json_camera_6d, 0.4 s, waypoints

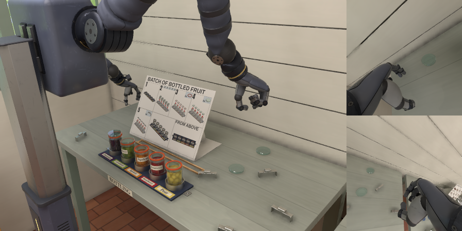R 232 -14 956, 5 92 40, 94 -18 28, 6, tips 18 32 106, 18 62 108, 6 43 74, -10 40 66, -21 39 59. L -229 -83 1786, 6 92 39, -62 34 -71, 75, tips 15 -2 124, 23 -92 126, 7 -91 125, -10 -40 66, -21 -39 60. Base. Camera 700, -6 -92 -40
{"right": {"position": [0.232, -0.014, 0.956], "rotation": [-0.326, -0.361, 0.874, 0.944, -0.178, 0.279], "gripper": 0.006, "thumb": [0.018, 0.032, 0.106], "index": [0.018, 0.062, 0.108], "middle": [0.006, 0.043, 0.074], "ring": [-0.010, 0.040, 0.066], "little": [-0.021, 0.039, 0.059]}, "left": {"position": [-0.229, -0.083, 1.786], "rotation": [0.785, 0.200, -0.586, -0.617, 0.344, -0.708], "gripper": 0.075, "thumb": [0.015, -0.002, 0.124], "index": [0.023, -0.092, 0.126], "middle": [0.007, -0.091, 0.125], "ring": [-0.010, -0.040, 0.066], "little": [-0.021, -0.039, 0.060]}, "base": [0.000, 0.000, 0.000]}

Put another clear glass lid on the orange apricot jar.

{"right": {"position": [0.233, -0.014, 0.955], "rotation": [-0.326, -0.361, 0.874, 0.944, -0.177, 0.279], "gripper": 0.006, "thumb": [0.018, 0.032, 0.106], "index": [0.018, 0.063, 0.108], "middle": [0.006, 0.043, 0.075], "ring": [-0.010, 0.040, 0.066], "little": [-0.022, 0.039, 0.059]}, "left": {"position": [-0.136, -0.069, 1.804], "rotation": [0.851, 0.160, -0.500, -0.522, 0.368, -0.770], "gripper": 0.075, "thumb": [0.015, -0.002, 0.124], "index": [0.023, -0.092, 0.125], "middle": [0.007, -0.092, 0.125], "ring": [-0.010, -0.040, 0.065], "little": [-0.022, -0.039, 0.059]}, "base": [0.000, 0.000, 0.000]}
